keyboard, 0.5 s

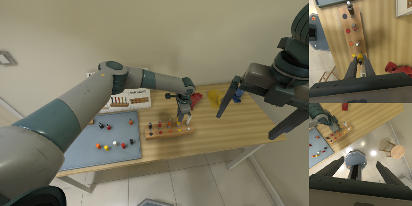R 258 327 214, 0 100 -1, 86 0 -51, 128. L 152 686 485, 1 100 1, -11 0 99, 24. Base. Camera 815, 0 75 67, 100 0 0

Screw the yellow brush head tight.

L> d1 s1 e61 x24
